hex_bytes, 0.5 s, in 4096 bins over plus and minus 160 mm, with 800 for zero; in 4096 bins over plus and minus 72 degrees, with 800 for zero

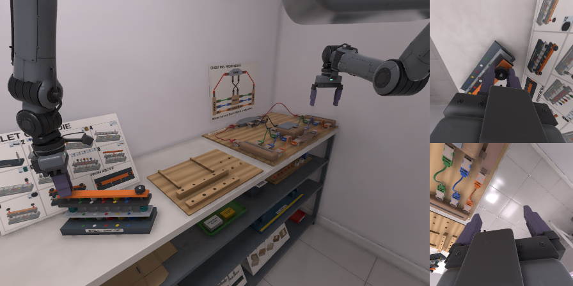R 501 232 962, 0 100 0, 100 0 -8, 94. L -441 357 501, 0 100 0, -48 0 87, 29. Base. Camera 490, -1 40 92, 100 2 0

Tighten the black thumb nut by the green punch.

8008008008008008000007FD8018007FE801895CC6800800800
